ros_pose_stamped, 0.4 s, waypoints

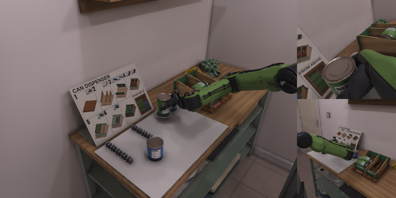R 407 -582 904, 61 -50 -62, -63 -78 0, 67, tips 14 6 125, 23 87 125, 6 88 125, -10 38 59. Base. Camera 810 326 1541, -28 -81 -52, -94 34 -2
pose: {position: {x: 0.4070, y: -0.5821, z: 0.9042}, orientation: {x: 0.847, y: -0.301, z: 0.413, w: 0.148}}
gripper: {position: 0.0667}
thumb: {thumb_x: 0.0141, thumb_y: 0.0056, thumb_z: 0.1246}
index: {index_x: 0.0233, index_y: 0.0867, index_z: 0.1255}
middle: {middle_x: 0.0059, middle_y: 0.0878, middle_z: 0.1251}
ring: {ring_x: -0.0100, ring_y: 0.0379, ring_z: 0.0589}
base: {forward: 0.0000, left: 0.0000, turn_left: 0.000}

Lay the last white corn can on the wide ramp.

pose: {position: {x: 0.4062, y: -0.5815, z: 1.0034}, orientation: {x: 0.847, y: -0.301, z: 0.414, w: 0.146}}
gripper: {position: 0.0520}
thumb: {thumb_x: 0.0181, thumb_y: 0.0465, thumb_z: 0.1167}
index: {index_x: 0.0217, index_y: 0.0653, index_z: 0.1230}
middle: {middle_x: 0.0059, middle_y: 0.0656, middle_z: 0.1210}
ring: {ring_x: -0.0100, ring_y: 0.0378, ring_z: 0.0588}
